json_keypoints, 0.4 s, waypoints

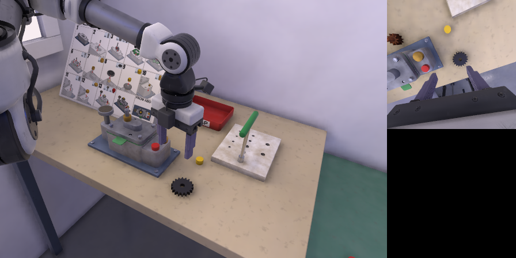R 546 -97 120, 0 0 -100, -15 -99 0, 70. Base. Camera 124 -335 517, 74 34 -58, 46 -88 7
{"arm": {"points": [546.6, -96.7, 239.9, 552.7, -52.4, 119.9, 539.5, -141.1, 119.9]}, "base": [0.0, 0.0, 0.000]}

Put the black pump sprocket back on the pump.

{"arm": {"points": [538.2, -123.7, 179.9, 545.9, -79.6, 59.9, 529.6, -167.9, 59.9]}, "base": [0.2, 0.0, 0.000]}
